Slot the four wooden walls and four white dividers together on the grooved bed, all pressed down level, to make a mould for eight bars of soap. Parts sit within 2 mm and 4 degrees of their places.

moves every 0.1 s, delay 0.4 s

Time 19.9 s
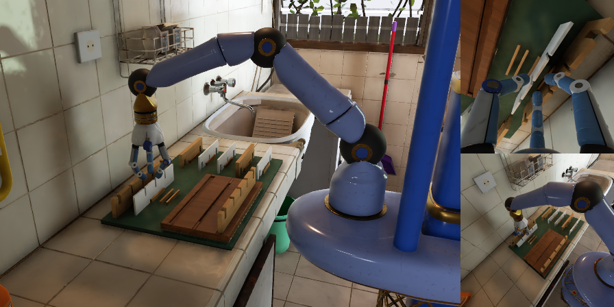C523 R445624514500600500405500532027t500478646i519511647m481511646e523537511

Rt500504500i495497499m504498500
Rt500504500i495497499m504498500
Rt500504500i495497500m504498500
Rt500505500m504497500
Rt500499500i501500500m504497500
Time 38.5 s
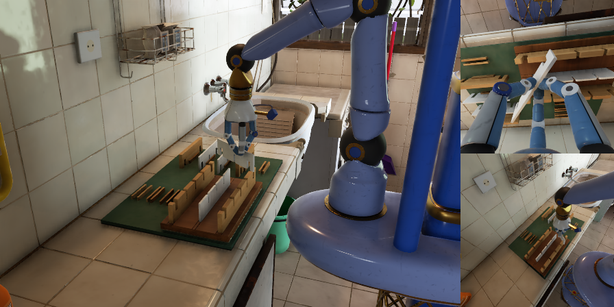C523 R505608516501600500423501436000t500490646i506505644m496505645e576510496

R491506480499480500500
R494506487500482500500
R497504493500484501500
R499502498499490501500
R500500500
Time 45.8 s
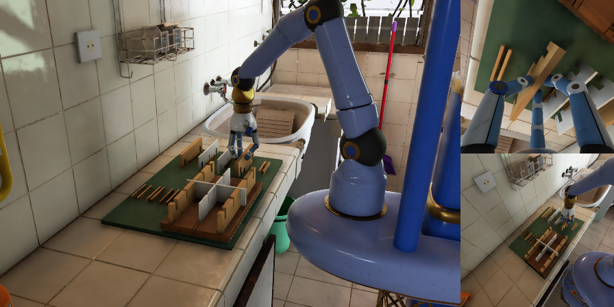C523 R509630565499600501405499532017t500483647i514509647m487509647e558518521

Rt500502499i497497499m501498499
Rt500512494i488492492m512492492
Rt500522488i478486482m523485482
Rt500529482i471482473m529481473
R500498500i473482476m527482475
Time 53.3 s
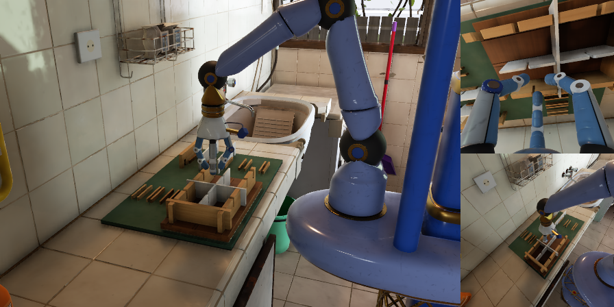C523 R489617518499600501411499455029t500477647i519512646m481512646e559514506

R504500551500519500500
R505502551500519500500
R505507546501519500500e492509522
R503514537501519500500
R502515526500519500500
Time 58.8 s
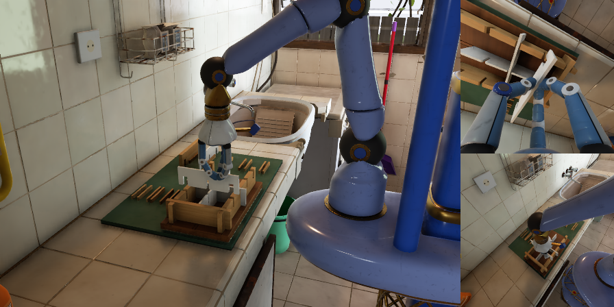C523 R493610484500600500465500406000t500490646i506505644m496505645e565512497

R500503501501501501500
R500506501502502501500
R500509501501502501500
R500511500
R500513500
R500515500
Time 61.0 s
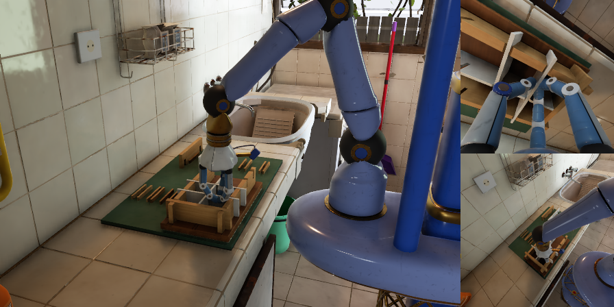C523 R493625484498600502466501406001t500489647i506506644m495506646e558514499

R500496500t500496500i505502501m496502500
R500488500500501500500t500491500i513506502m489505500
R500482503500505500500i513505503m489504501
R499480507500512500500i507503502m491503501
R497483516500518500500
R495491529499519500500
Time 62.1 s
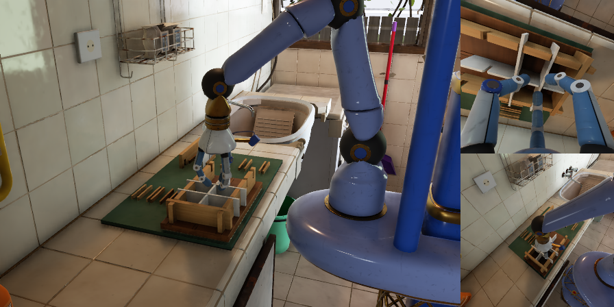C523 R491616493498600502442500418028t500478646i520512646m481512646e562513499

R492500547500519500500
R493500546500519500500
R493500547501519500500
R492500547501519500500
R492500547500519501500
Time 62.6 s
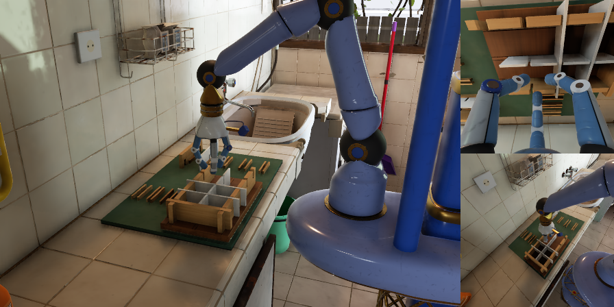C523 R487617518499600501417500444029t500478646i519512646m480512646e557515506

R492500547500519501500
R493500547500519500500
R492501546500519500500
R492502545501519500500
R494507542501519501500
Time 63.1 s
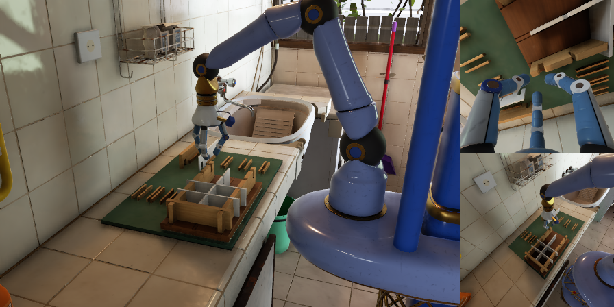C523 R483617543500600501403500476029t500478646i519512646m480512646e550519516

R495514535500519501500e488516520
R496517524500519501500e490514516
R497514514501517500500
R499508505501513500500
hold
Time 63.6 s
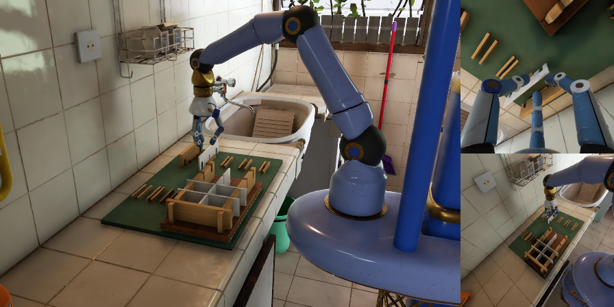C523 R479619566500600500401500511029t500478646i519512646m480512646e542528526

R500500500
hold
hold
R500508500t500504500i496497500m504498500
R499515501
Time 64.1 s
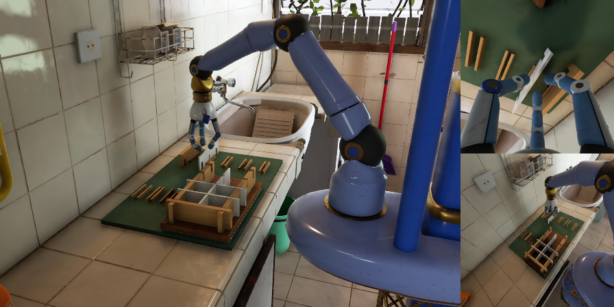C523 R478624572500600500405500532029t500478646i519512646m480512646e540530528

R500515500m504498500
R501511500t500504500i496498500m504497500
Ri496498500m504497500
R500501500t500504500i496498500m504497500
Rt500504500i496497500m504498500
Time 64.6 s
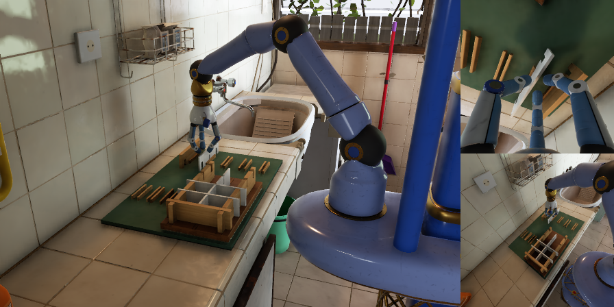C523 R478629572500600500405500532021t500482646i516509646m484510646e539532529

Rt500504501i496497500m504498500
Rt500504501i496497500m504498500
Rt500499500i495497500m504497500
Ri495497499m500499499
Ri494496499m500500499
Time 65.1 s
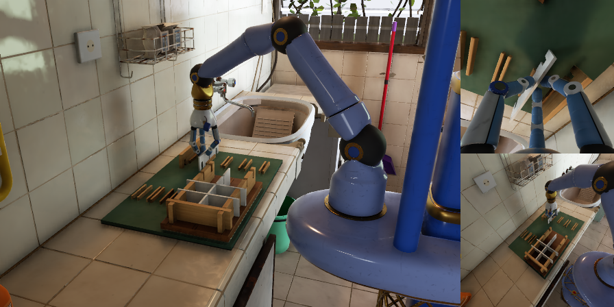C523 R478630572500600501405500532010t500487647i511506647m489507647e538532530

Rt500513495i488493492m512493493
R500500500t500523488i478487482m524486483
Rt500529481i471482471m531482472
Rt500527482m529482473
R500498500m529483474
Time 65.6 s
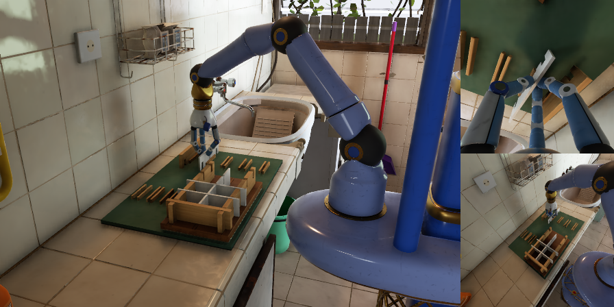C523 R478630572500600501405500532003t500487647i505504647m492505646e538532530

R500487500t500526483
R500474500500499500500
R501459499500493500500
R502452496500486500500
R505459488500482500500
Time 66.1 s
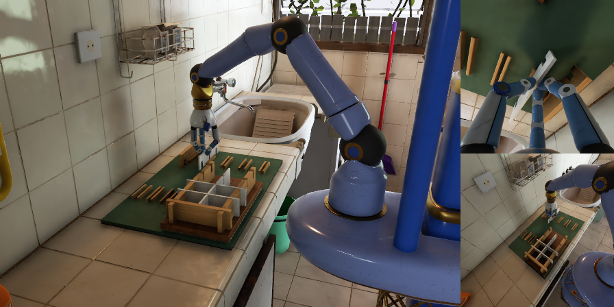C523 R478628572500600501405500532000t500489646i504504646m494504645e539531529

R508474481500481499500
R510488473500480499500
R512496468499480499500
R513499466499480500500
R514500467500480500500
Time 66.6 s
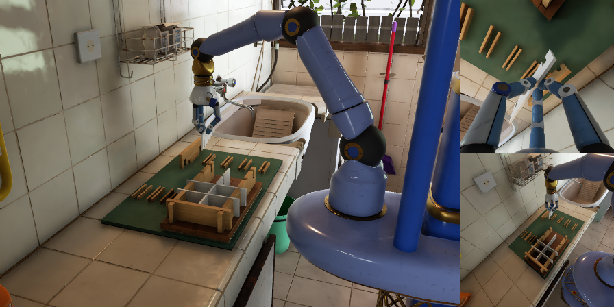C523 R480608567500600501400500508000t500489646i504504646m495504645e546524524

R514500467500481499500
R513499466499481499500
R512499466499480499500
R513500466499480500500
R513500467500480500500
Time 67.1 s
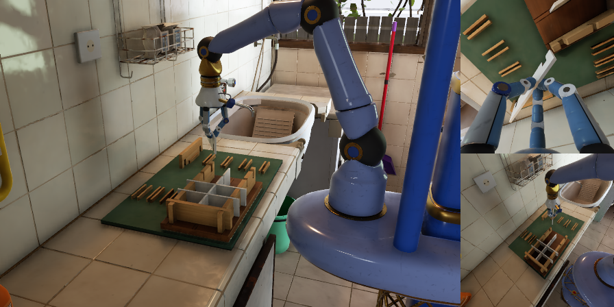C523 R487608550500600501404500472000t500489646i504504646m495504645e556517515

R513500466500480499500
R514499466499481499500
R513499467499481500500
R513500467500480500500
R513502468500480499500
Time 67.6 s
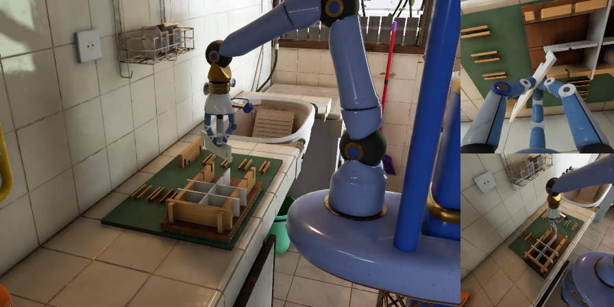C523 R494608532500600501421500439000t500489646i504504646m495504645e565513506

R511504473499481499500
R508506479499481499500
R505505487499481500500
R502504493500484500500
R501502498500491500500
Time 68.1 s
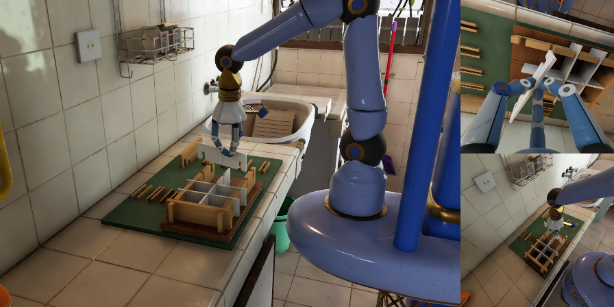C523 R500608515500600501447500415000t500489646i504504646m495504645e573511498

hold
hold
R500502500
R500506500
R500509501
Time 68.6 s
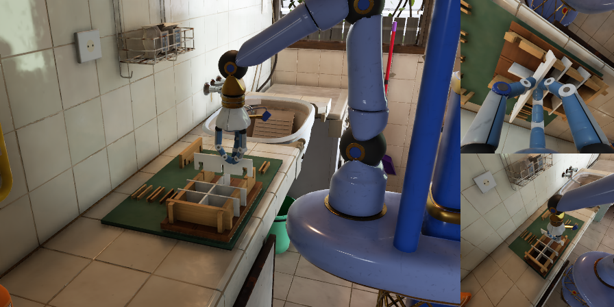C523 R502610511500600500468500405000t500489646i504504646m495504645e574511497

R500510501
R500513500501500501500
R501515500
R500514500
R500512500
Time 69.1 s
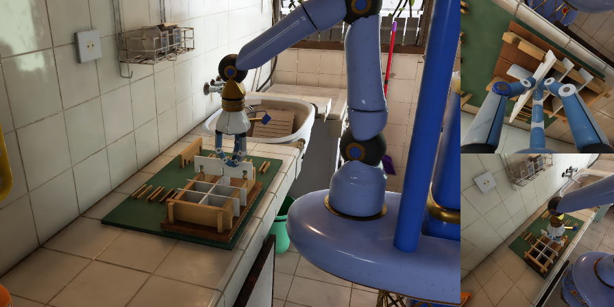C523 R502614511500600500467500405000t500489646i504504646m495504645e572511498

R500513500
R500515500
R500514500
R501510499500500501500
R501505500
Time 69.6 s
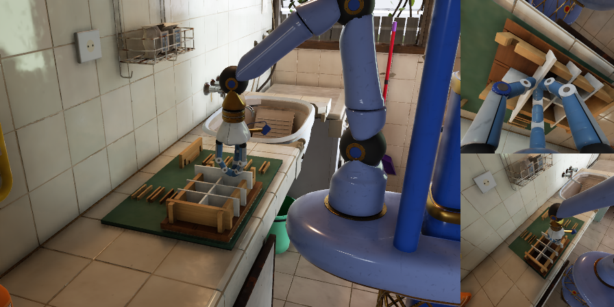C523 R502621511499600501467501405000t500489646i504504646m495504645e568511500

Ri472482473
hold
hold
R500501500t500514492i484490488m516490489
R500499500t500499500i499500500m501500500
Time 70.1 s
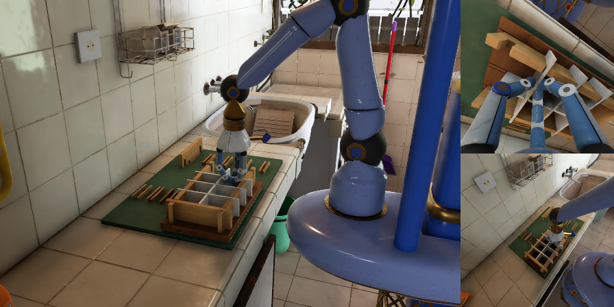C523 R502625511498600501468501405000t500490646i504504645m495504645e566512501

Ri501500500m499500500
Rt500499500i501500500m499501500
Rt500499499i501500499m499500499
Rt500498499i501501499m498501499
Ri501501499
R500495500t500496500i506503500m496502500
R500488500500501500500t500490501i515507500m490505501
R499482502500506500500t500488501i516507501m487506502
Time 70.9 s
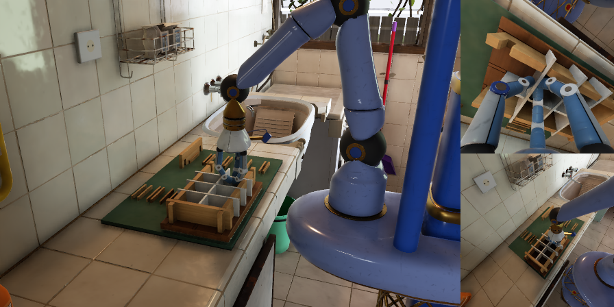C523 R502625511498600501467501405005t500486646i507506646m492506645e567512501

R497480505499513501500t500492501i511505501
R493484513499517502500t500497500
R488491523499519502500
R483497531499519502500m498501500
R480500535499519502500
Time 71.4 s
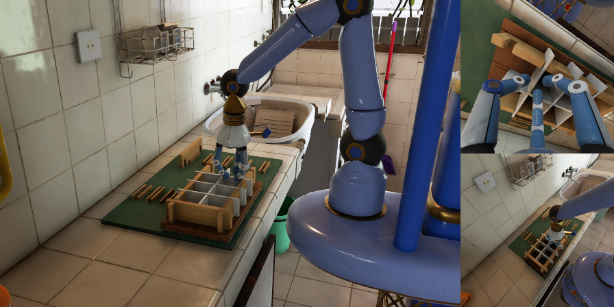C523 R502620512498600501462500408030t500475647i520512646m482511646e570511499

R480500536499520503500
R480500537499520503500
R480500538499519503500
R479500537499519503500
R479500537499519503500
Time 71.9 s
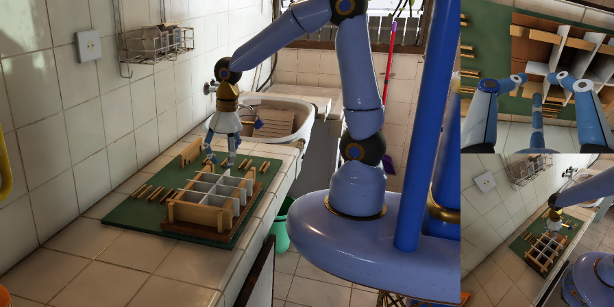C523 R494616526495600500433496426036t500474646i523513646m477513647e564513506

R480500537500519502500
R480500537500519502500
R480500537499519503500
R480500537499520503500
R479500536500519503500
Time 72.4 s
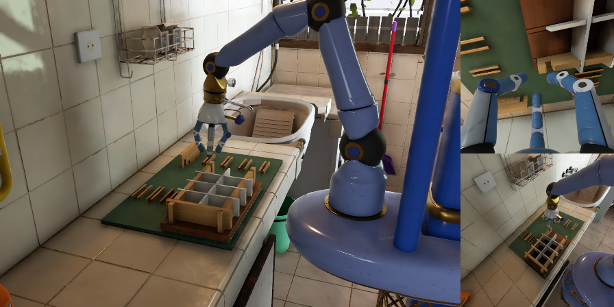C523 R483616546491600500411492455037t500474646i523513646m477514647e554518516

R479500536500519503500
R480502536499519503500
R482507533499520503500
R485515527500519503500
R489517519500518503500
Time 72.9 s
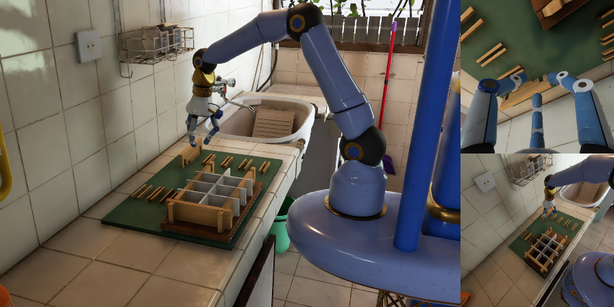C523 R471616565487599502401488489037t500474646i523513646m477514647e544526525

R494514511500517502500
R498508504500513502500
hold
hold
R500500500500500500500
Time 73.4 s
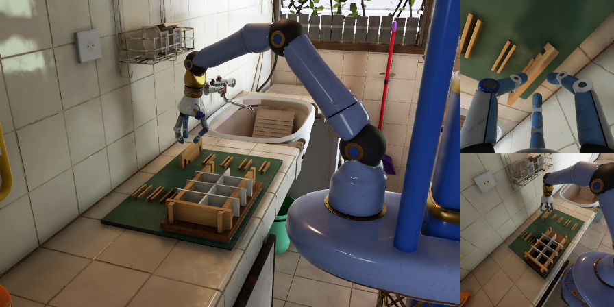C523 R463622580485599505404484524037t500474646i523513646m477514647e535535531

hold
hold
R499509500t500505500i496498500m504497500
R499517501
R499517501t500505500i496497500m504497500
R501511500t500505500i496497500m505498500
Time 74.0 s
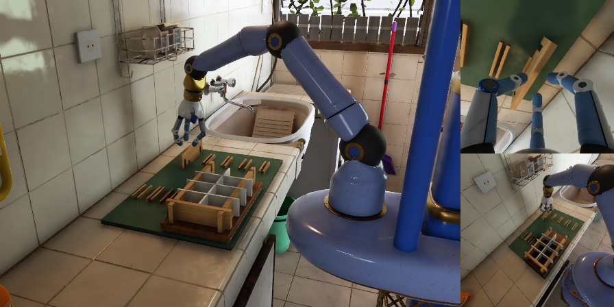C523 R463624580484599506407483532037t500474646i523513646m477514647e535535531

R501505499t500505500i496497500m505498500
Rt500505500i496498500m505498500
R500500500t500505500i496498500m505497500
Rt500499500i495497500m505497500
Ri495497500m505496500
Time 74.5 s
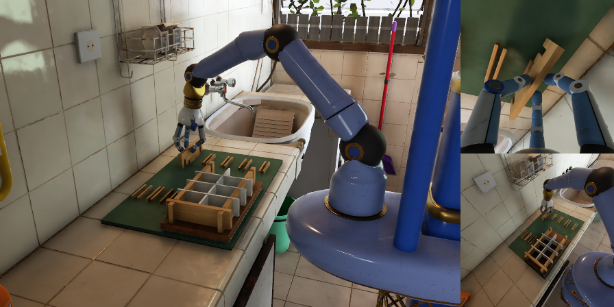C523 R463630581484599506407483532022t500482647i517510647m483510647e534537532

Ri495496499m505496499
Ri495496499m505496499
Ri495496499m505496499
Rm505496500
Ri495497500m505496500
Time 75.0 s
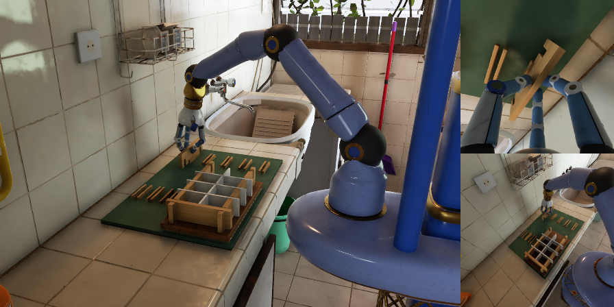C523 R463630581484599506407483532014t500481647i512507647m489507647e534537532

Ri495497500m504497499
Rt500507497i494496496m508495495
Rt500518491i482489485m520488484
Rt500527485i472483473m530482472
R500497500t500529483i470482471m531481469
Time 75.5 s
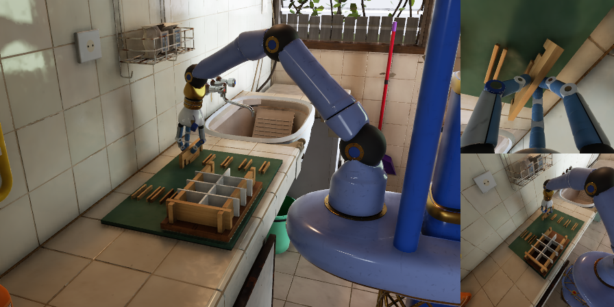C523 R463630581484599506407483532009t500480647i507505648m493505648e534537532

R500487500t500528484m531481471
R499474500500501500500i471483473
R500459499499507500500
R502452497498514499500
R507460491498518499500
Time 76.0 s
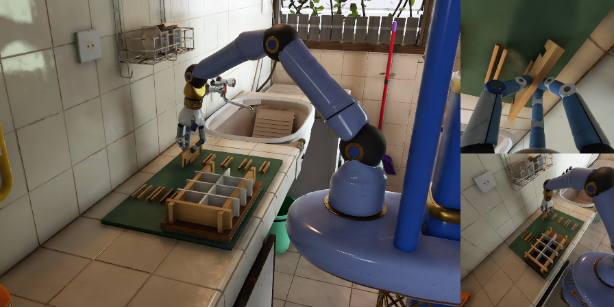C523 R463628581484599506407483532004t500482646i505504645m496504646e534536532

R510474484498519499500
R514487478498520499500
R517495474498520498500
R518499473498520498500
R518500473497520498500
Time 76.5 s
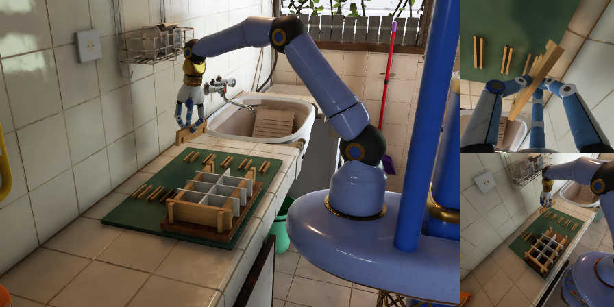C523 R466609577486599507417485554004t500482646i505504645m496504646e538530525

R518500473497519499500
R518499473498519499500
R518499472498520498500
R518500472497520498500
R518500473497519498500
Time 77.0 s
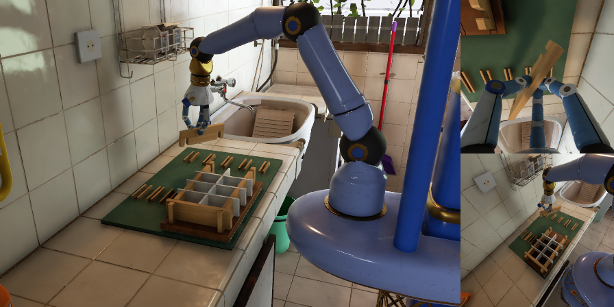C523 R475608563491599507442489581004t500482646i505504645m496504646e545521514

R518499473497519499500
R518499473498520499500
R518499473498520498500
R518500473497520498500
R517501475497520498500
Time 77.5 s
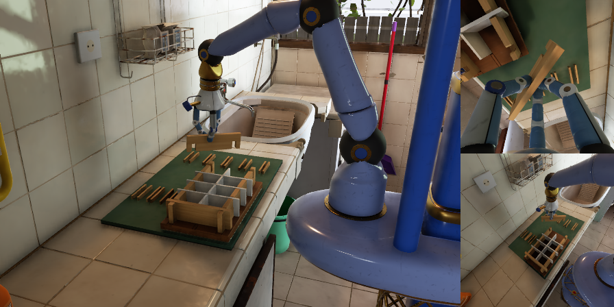C523 R485608548495600506474493596004t500482646i505504645m496504646e554516506

R515504479497519499500
R511506483497519499500
R507506489497518499500
R504504495498516498500
R501502498499510499500
